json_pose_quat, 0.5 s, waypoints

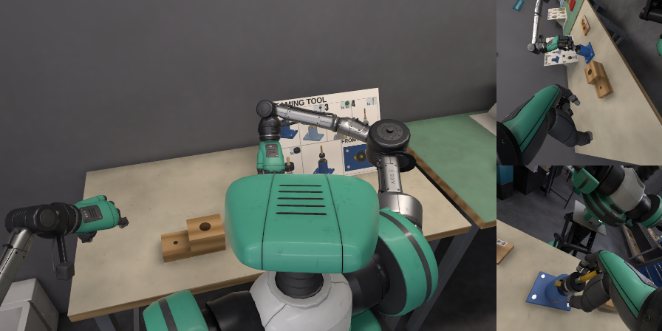R 451 -198 154, -2 -1 -100, -92 40 1, 50, tips 15 14 124, 21 79 125, 4 79 125, -12 80 122, -27 82 110. L 426 272 229, 49 4 -87, -9 100 -1, 41, tips 16 -9 125, 15 -84 126, 7 -44 74, -9 -40 66, -21 -39 60. Base. Camera -217 224 879, 69 -34 -64, -45 -89 0
{"right": {"position": [0.451, -0.198, 0.154], "rotation": [0.009, 0.548, -0.837, 0.000], "gripper": 0.050, "thumb": [0.015, 0.014, 0.124], "index": [0.021, 0.079, 0.125], "middle": [0.004, 0.079, 0.125], "ring": [-0.012, 0.080, 0.122], "little": [-0.027, 0.082, 0.110]}, "left": {"position": [0.426, 0.272, 0.229], "rotation": [0.252, -0.046, 0.967, 0.009], "gripper": 0.041, "thumb": [0.016, -0.009, 0.125], "index": [0.015, -0.084, 0.126], "middle": [0.007, -0.044, 0.074], "ring": [-0.009, -0.040, 0.066], "little": [-0.021, -0.039, 0.060]}, "base": [0.000, 0.000, 0.000]}

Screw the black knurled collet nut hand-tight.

{"right": {"position": [0.450, -0.198, 0.155], "rotation": [0.010, 0.547, -0.837, 0.000], "gripper": 0.021, "thumb": [0.015, 0.024, 0.124], "index": [0.021, 0.070, 0.125], "middle": [0.004, 0.070, 0.125], "ring": [-0.012, 0.069, 0.122], "little": [-0.027, 0.072, 0.109]}, "left": {"position": [0.426, 0.271, 0.228], "gripper": 0.040, "thumb": [0.016, -0.008, 0.125], "index": [0.015, -0.085, 0.126], "middle": [0.007, -0.044, 0.075], "ring": [-0.010, -0.040, 0.065]}}
